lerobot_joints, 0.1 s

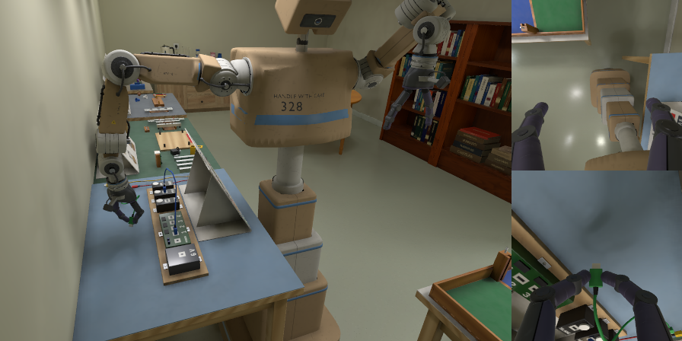R joints -17 103 -61 95 -22 15 -143, 39 -602 68, -18 12 -98, -56 -83 0, 12, tips 0 -16 146, 0 13 146. L joints 137 11 -111 86 -84 47 -111, 380 152 450, 0 0 -100, 0 -100 0, 126, tips 0 75 146, 0 -74 147. Torso joints 628. Base. Camera 1049 -574 705, -84 34 -43, 36 93 4
{"right_j1.pos": -16.6, "right_j2.pos": 102.9, "right_j3.pos": -60.9, "right_j4.pos": 94.9, "right_j5.pos": -21.8, "right_j6.pos": 15.3, "right_j7.pos": -143.4, "right_grip.pos": 10, "right_thumb_x.pos": 0.0, "right_thumb_y.pos": -15.9, "right_thumb_z.pos": 145.9, "right_index_x.pos": 0.0, "right_index_y.pos": 13.0, "right_index_z.pos": 146.0, "left_j1.pos": 137.4, "left_j2.pos": 10.7, "left_j3.pos": -111.3, "left_j4.pos": 86.1, "left_j5.pos": -83.9, "left_j6.pos": 46.6, "left_j7.pos": -111.0, "left_grip.pos": 100, "left_thumb_x.pos": 0.0, "left_thumb_y.pos": 74.6, "left_thumb_z.pos": 146.0, "left_index_x.pos": 0.0, "left_index_y.pos": -74.1, "left_index_z.pos": 146.5, "t1.pos": 628.4, "forward.pos": 0.0, "left.pos": 0.0, "turn_left.pos": 0.0}

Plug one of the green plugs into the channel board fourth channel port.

{"right_j1.pos": -18.1, "right_j2.pos": 99.2, "right_j3.pos": -54.7, "right_j4.pos": 89.6, "right_j5.pos": -33.5, "right_j6.pos": 21.9, "right_j7.pos": -143.8, "right_grip.pos": 0, "right_thumb_x.pos": 0.0, "right_thumb_y.pos": -8.9, "right_thumb_z.pos": 142.9, "right_index_x.pos": 0.0, "right_index_y.pos": 4.0, "right_index_z.pos": 143.0, "left_j1.pos": 137.4, "left_j2.pos": 10.7, "left_j3.pos": -111.4, "left_j4.pos": 86.1, "left_j5.pos": -83.9, "left_j6.pos": 46.7, "left_j7.pos": -111.0, "left_grip.pos": 100, "left_thumb_x.pos": 0.0, "left_thumb_y.pos": 74.6, "left_thumb_z.pos": 146.0, "left_index_x.pos": 0.0, "left_index_y.pos": -74.1, "left_index_z.pos": 146.5, "t1.pos": 628.4, "forward.pos": 0.0, "left.pos": 0.0, "turn_left.pos": 0.0}
